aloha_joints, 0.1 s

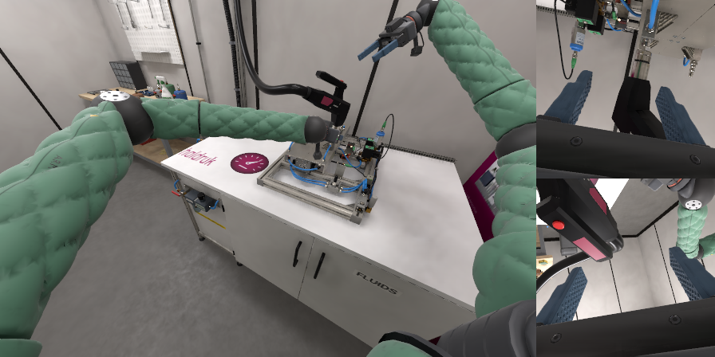R joints 91 63 -54 72 130 -101 -52, 799 -554 544, 11 79 -60, -98 17 5, 90. L joints 99 -1 -100 92 -146 39 -104, 759 -451 278, 55 -73 -41, 80 60 0, 70. Torso joints 681. Camera 148 -30 602, 76 -19 -62, -24 -97 0
[1.727, -0.010, -1.750, 1.608, -2.555, 0.675, -1.807, 0.63, 1.582, 1.098, -0.944, 1.252, 2.262, -1.760, -0.911, 0.82, 0.681]

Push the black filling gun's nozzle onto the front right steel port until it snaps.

[1.730, -0.008, -1.750, 1.610, -2.553, 0.675, -1.807, 0.63, 1.582, 1.096, -0.944, 1.251, 2.262, -1.760, -0.911, 0.82, 0.681]
